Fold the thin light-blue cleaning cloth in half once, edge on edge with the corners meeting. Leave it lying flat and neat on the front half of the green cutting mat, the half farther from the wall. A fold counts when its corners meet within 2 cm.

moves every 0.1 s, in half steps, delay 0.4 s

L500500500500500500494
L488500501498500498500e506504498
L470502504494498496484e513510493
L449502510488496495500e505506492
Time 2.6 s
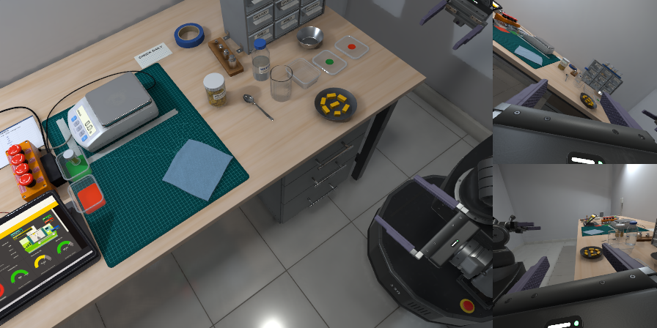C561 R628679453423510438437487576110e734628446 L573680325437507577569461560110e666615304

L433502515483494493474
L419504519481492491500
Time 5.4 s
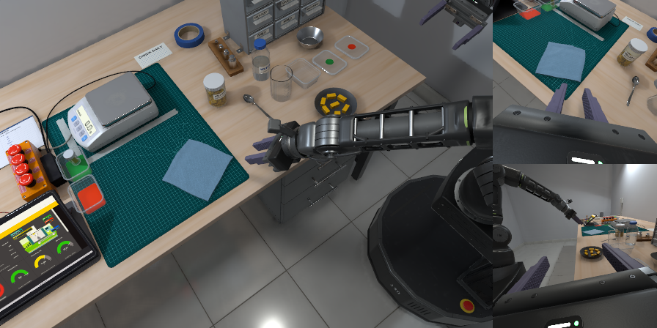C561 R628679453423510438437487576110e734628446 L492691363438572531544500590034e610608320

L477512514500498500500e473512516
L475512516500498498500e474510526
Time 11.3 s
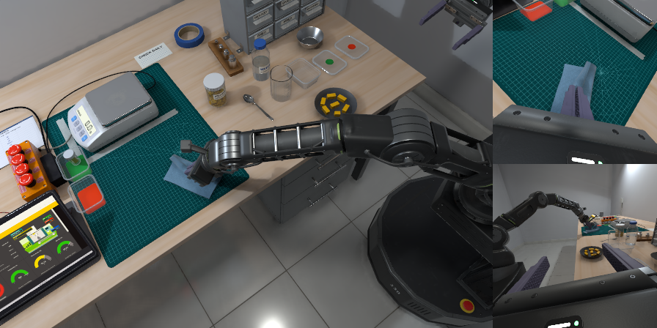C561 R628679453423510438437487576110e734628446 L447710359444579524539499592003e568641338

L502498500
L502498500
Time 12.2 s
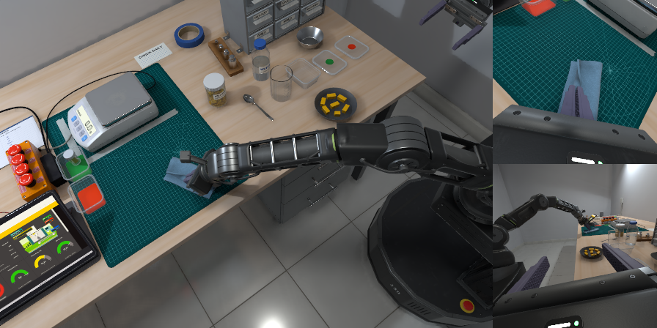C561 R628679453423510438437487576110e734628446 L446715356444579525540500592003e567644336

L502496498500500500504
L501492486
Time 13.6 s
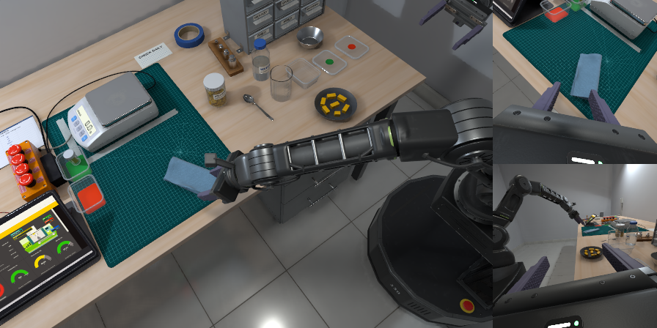C561 R628679453423510437437487576110e734628446 L468693342443579523537500593060e589618326

hold
hold
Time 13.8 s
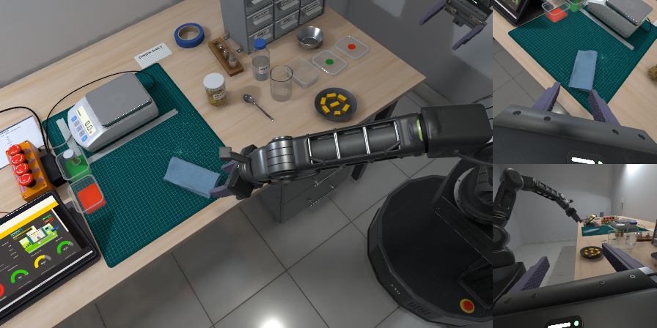C561 R628679453423510437437487576110e734628446 L476687342443579523537500593060e597614323

hold
hold
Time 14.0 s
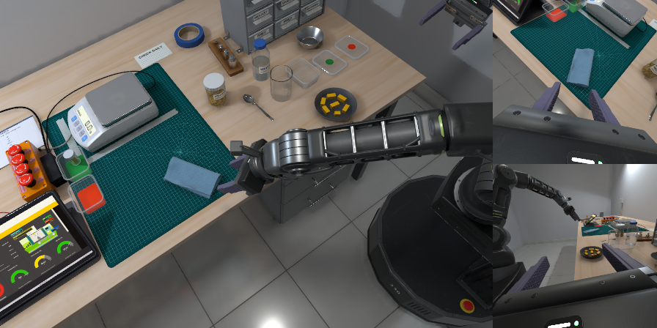C561 R628679453423510437437487576110e734628446 L479685343443579523537500593060e599612322

hold
hold
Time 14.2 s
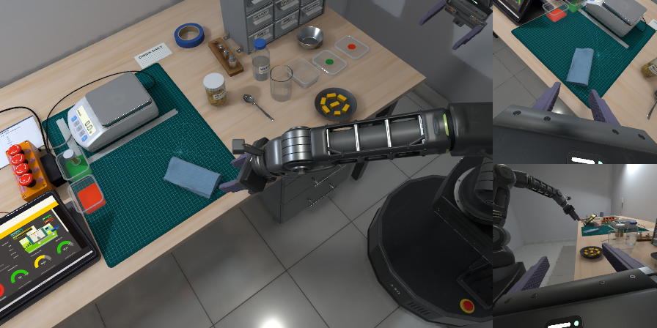C561 R628679453423510437437487576110e734628446 L479685343443579523537500593060e600612322

L502498500
hold
hold
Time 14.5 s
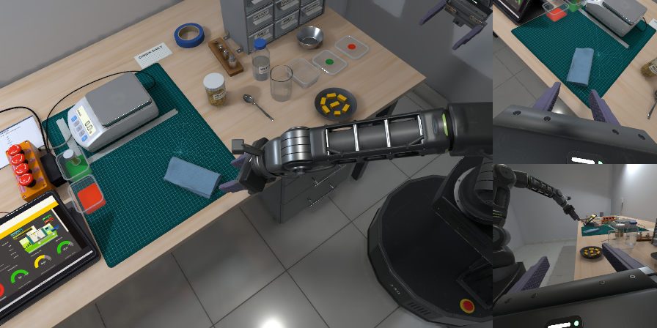C561 R628679453423510438437487576110e734628446 L479685343443579523537499593060e600612322

hold
hold
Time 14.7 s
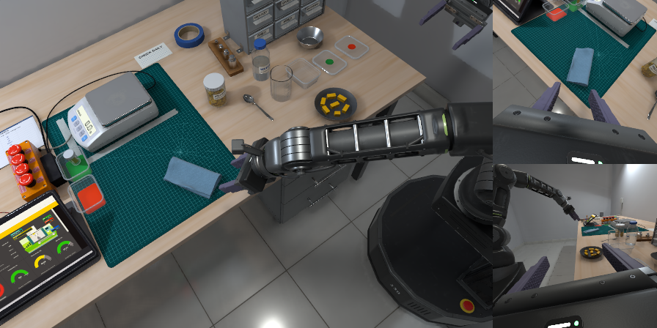C561 R628679453423510438437487576110e734628446 L479685343443579523537499593060e600612322

hold
hold
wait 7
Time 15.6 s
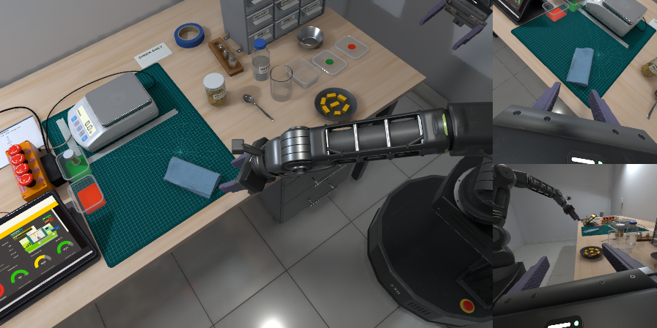C561 R628679453423510438437487576110e734628446 L479685343443579523537499593060e600612322

done
